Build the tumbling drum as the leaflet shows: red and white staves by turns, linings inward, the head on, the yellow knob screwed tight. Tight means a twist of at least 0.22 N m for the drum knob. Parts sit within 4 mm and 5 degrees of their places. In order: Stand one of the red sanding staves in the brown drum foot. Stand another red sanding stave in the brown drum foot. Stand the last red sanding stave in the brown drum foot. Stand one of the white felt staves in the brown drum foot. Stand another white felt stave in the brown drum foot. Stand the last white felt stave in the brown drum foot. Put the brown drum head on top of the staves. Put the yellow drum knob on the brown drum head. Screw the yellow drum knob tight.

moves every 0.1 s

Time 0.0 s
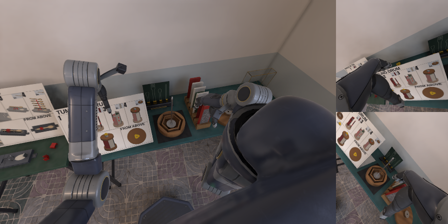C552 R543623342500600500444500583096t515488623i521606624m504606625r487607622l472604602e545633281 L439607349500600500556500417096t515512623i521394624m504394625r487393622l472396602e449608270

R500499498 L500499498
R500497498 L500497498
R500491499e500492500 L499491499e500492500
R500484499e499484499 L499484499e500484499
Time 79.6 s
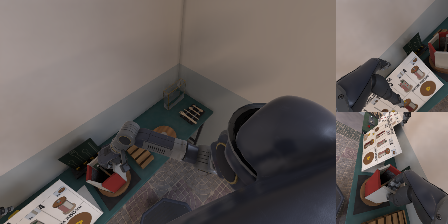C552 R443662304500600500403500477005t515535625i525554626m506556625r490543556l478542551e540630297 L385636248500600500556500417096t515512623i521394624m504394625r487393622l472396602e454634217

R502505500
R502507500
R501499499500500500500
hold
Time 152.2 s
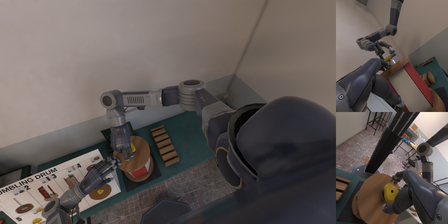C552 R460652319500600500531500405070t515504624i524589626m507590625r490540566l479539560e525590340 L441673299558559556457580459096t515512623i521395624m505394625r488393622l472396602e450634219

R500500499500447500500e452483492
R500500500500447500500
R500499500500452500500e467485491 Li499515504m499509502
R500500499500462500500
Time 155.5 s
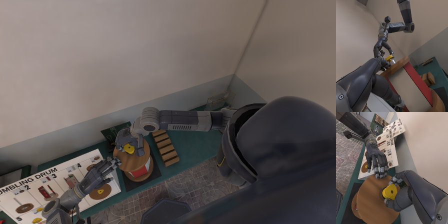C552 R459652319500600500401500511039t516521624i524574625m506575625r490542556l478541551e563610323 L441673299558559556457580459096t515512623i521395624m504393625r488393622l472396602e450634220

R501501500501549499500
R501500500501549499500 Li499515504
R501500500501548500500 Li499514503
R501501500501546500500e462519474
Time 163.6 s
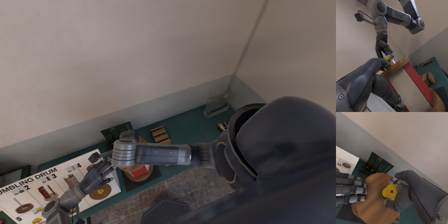C552 R460653319500600499466501594043t515518624i525579626m505574625r490542556l478542551e542629300 L441673299558559556457580459096t515512623i521395624m504394625r488393622l472396602e450634220

R500500499500460500500t500487500i498514499m501521499r500498506l500499503
R499499500500457500500i499509500m501517499r500499504l501497504 Lm500508501
R499499501500453500500i499502500m500505500r500500503l501499504
R501500500499451500500m500498501r500500502l501499504
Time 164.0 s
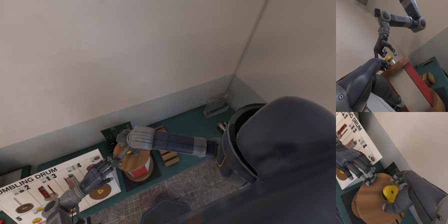C552 R459652319501600500415501553072t515505624i524591625m506594624r490541561l479539556e556624306 L441673300558559556457580459096t515512623i521395624m504394625r488393622l472396602e450634220

R502501500499450500500m500496501r500500502
R501500500499450501500r500500502l500500502
R500499500499451501500r500500502
R499498501499451500500r500500502
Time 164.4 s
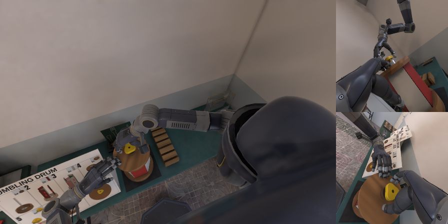C552 R460653319501600500402501479070t515504624i524590625m506590625r490541564l479539559e561607326 L441673299558559556457580459096t515512623i521395624m504394625r488393622l472396602e450633219

R498498501499450500500r500500502
R498498500499450501500
R499498499499450501500
R499499499500450500500
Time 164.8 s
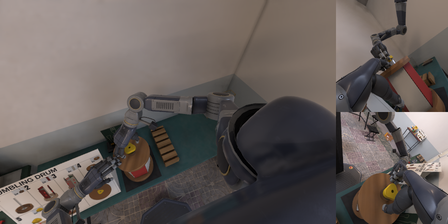C552 R460653319500600500444500417070t515504624i524590625m506590625r490541566l479539559e547598336 L441673299558559556457580459096t515512623i521395624m504394625r488393622l472396602e450633219

R499499499500450500500
R499499499500450500500e449481507
R499499499500450500500e449475505
R500500500500451500500
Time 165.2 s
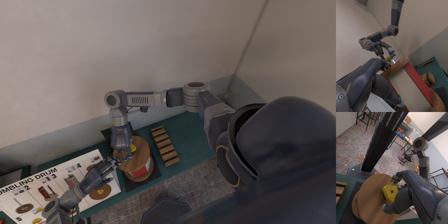C552 R460653319500600500518500402070t515504624i524590625m506590625r490541566l479539559e525590340 L441673299558559556457580459096t515512623i521395624m504394625r488393622l472396602e450633219

R500500500500451500500e455482494
R500500499500450500500
R500499500500451500500
R500500500500457500500e473487492
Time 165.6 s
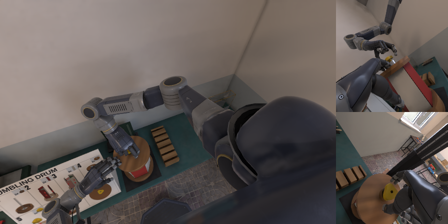C552 R460653319500600500581500441070t515504624i524590625m506590625r490541566l479539559e508584337 L441674299558559556457580459096t515512623i521395624m504394625r488393622l472396602e450633219

R500500499500466500500 Lm501508501
R500499499500479500500 Li500514504
R501500500500491500500 L502506499
Li500514503
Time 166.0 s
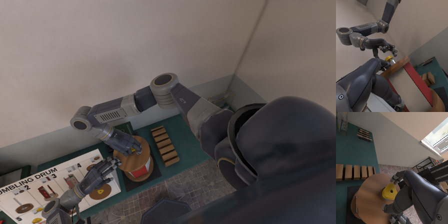C552 R460652319500600499596500473070t515504624i524590625m506590625r490541566l479539559e503580335 L441673299558559556457580459096t515512623i521394624m504393625r488393622l472396602e450634219

hold
Lm500509502
hold
Rt500506500i500494500m500495500 Li500515504
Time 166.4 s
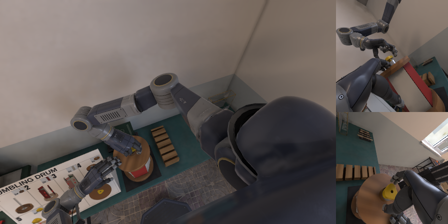C552 R460652319500600500596500473070t515504624i524589625m506590625r490541566l479539559e503580335 L441673299558559556457580459096t515512623i521395624m504393625r488393622l472396602e450634219

R500500499500501500500t500513500i500487500m500488500
Rm500488500
R501500500501501500500t500511500i500488500m500488500 Li500514503
R501499500501502500500t500510500i500499500m500488500
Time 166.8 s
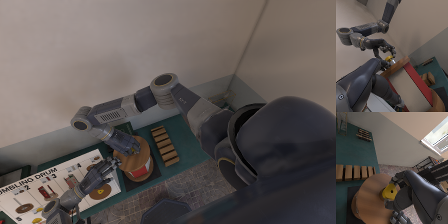C552 R460653319500600500596500471043t515518624i524577626m506575626r490541566l479539559e503581335 L441673299558559556457580459096t515512623i521395624m504393625r488393622l472396602e450634219

R500499500500503500500t500509500i500501500m500488500
R500500500500507500500t500509500m500487500
R500500500500518500500t500500499i500496499m500500499 Li500515504
R500500500500529501500t501505498i500494499m500497497r500500498l500500499e513507505 Lm499509501
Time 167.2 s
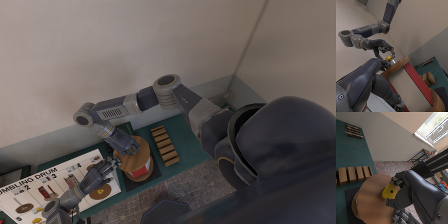C552 R460652319500600500588500452037t515522625i524578625m507570626r490541566l479539559e505582336 L441673299558559556457580459096t515512623i521395624m504393625r488393622l472396602e450634219

R500501500500539501500t502511497i499492499m499495496r500500497l501500497
R500501500500547500500t502512497m499493497e530512509 Li499514503
R500500500500549500500t502512498i499492500m499492498r500500497 Lm500509501
R500500500500549500500t501510498m500493498r500500497l501501497e543515507
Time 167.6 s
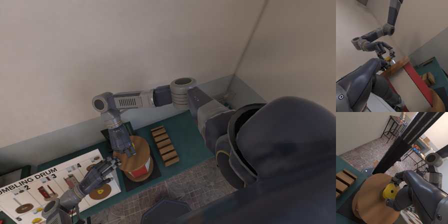C552 R460653319500600500535500406035t515523624i524578625m506569625r490540562l479539556e517587339 L441673299558559556457580459096t515512623i521395624m504394625r488393622l472396602e450634219

R500500500500550501500t501511498i499491499
R501500500501550501500r500500497e551516501
R501501500501550500500t501512498i499492499r500500497l500500498
R500501500500550500500l500500498e549515492
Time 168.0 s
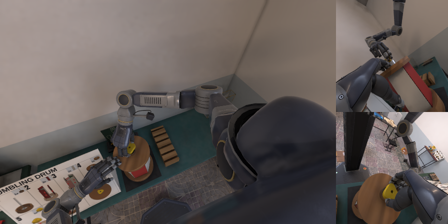C552 R460652319501600500460500409035t515523624i524577625m506569625r490540559l479540553e539594340 L441673299558559556457580459096t515512623i521395624m504394625r488393622l472396602e450634219

R500501500500549501500
R501501500501549500500r499501498l500501499
R501501500501548500500 Li501514503
R501502500500546500500
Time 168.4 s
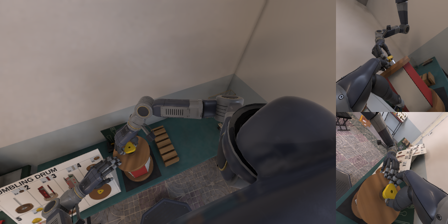C552 R459652319500600500408500460035t515523624i524577625m506569625r490541557l479541552e558600333 L441673299558559556457580459096t515512623i521395624m504394625r488393622l472396602e450634220

R501502500500545500500r500501499l500501499 Li501514504
R501502499501544499500 Lm501509501
R501501499501546499500
R500501500500549500500 Li500514503
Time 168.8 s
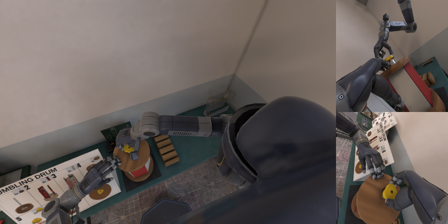C552 R459652319500600500404500529035t515523624i524577625m506569625r490542556l478541551e562612321 L441673299558559556457580459096t515512623i522395624m504394625r488393622l472396602e450634219

R500501500501550500500 Lm500509502
R501501499501550499500
R500501499500548498500e461524465
R501502499500546498500e459511486
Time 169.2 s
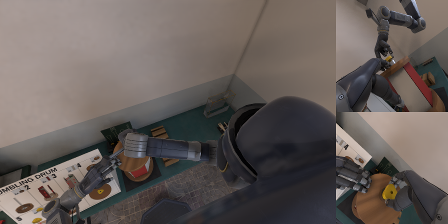C552 R459653320499600499450500586035t514522624i524576625m506568625r490542556l478542551e549627302 L441673300558559556457580459096t515512623i521395624m504394626r488393622l472396602e450634220

R501501499501541499500t503513497r500501499
R501501499501534499500e466499505
R501501498500524499500 Lm500509501
R501501498500511499500 Li499514503
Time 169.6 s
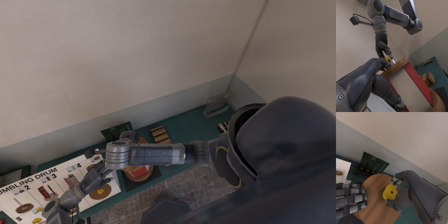C552 R459653320499600500492500600035t514522624i524576625m506568625r490543556l478542551e536628303 L441673299558559556457580459096t515512623i521395624m504394625r488393622l472396602e450634220

hold
hold
Li499515504
R500501499500500499500t503511498i499494499m500496499 Li500514503
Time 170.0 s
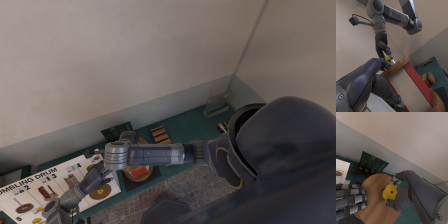C552 R459653319499600500492500600035t515522624i524577625m506568625r490543556l478542551e535628303 L441673299558559556457580459096t515512623i521395624m504394625r488393622l472396602e450634220

Rt501506499i499497499m500498499
Rt500501500i500499500m500499500 Li500514503
R501500498500498499500t500499500i500501500m500501500 Lm500508501
R500500498500495499500t500497500i500502500m500502500
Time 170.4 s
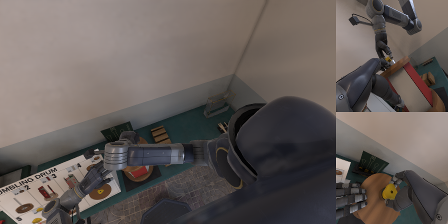C552 R460653319500600501490500600038t515521624i524579625m506570625r490543556l478542551e535627303 L441673299558559556457580459096t515512623i521395624m504394625r488393622l472396602e450633220

R500501499499489499500t500496500i500503500m500503500
R501500499499478499500t500492500i500506500m500510500r500499502l500499501e521502497
R501500499500468500500t500485500i500514500m500521500r500499504l500499503
R500500500500461501500i500510500m500522499r500498508l500499503
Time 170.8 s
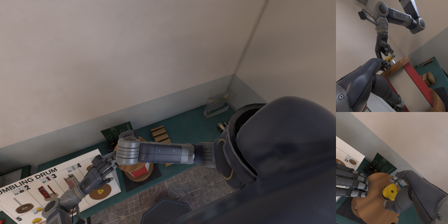C552 R460653319501600500453501588061t515511624i524589626m506585625r490542558l478541553e543628301 L441673299558559556457580459096t515512623i521395624m504394625r488393622l472396602e450633220

R500499500499457500500i500504500m500514499r500499506l501499506e534496499
R500499500499453500500m500502500l500499504
R500499500500451501500m500496501r500500502l500500503
R501500500499450500500r500500502l500500502
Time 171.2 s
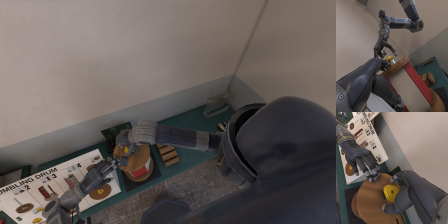C552 R459653319501600501406501535070t515505624i524590626m506591625r490541564l478540557e558623308 L441674299558559556457580459096t515512623i521395624m504394625r488393622l472396602e450634220

R501501500499450500500r500500502
R500500500499450500500r500500502
R500499500499450500500l501500501
R499498501498450500500
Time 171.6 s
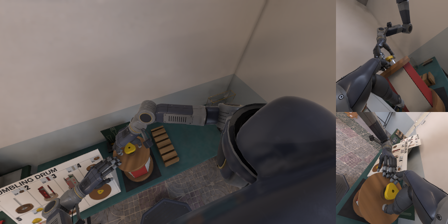C552 R460654319502600501409502460070t515505624i524590626m506590626r490541566l479540559e560605328 L441673299558559556457580459096t515512623i521395624m504394625r488393622l472396602e450633220

R498497501498450500500
R498497499499450501500
R499499499499449501500l500499500
R499499499499449500500
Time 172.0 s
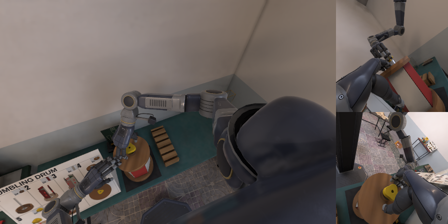C552 R460653319501600500463501407070t515505624i524590626m506590626r490540566l479539559e544598337 L441673299558559556457580459096t515512623i521395624m504394625r488393622l472396602e450633219

R499499499499450500500e448482509
R499499499499450500500e448476506
R500499499500450500500 Lm500508502
R500500500500450500500e452481495
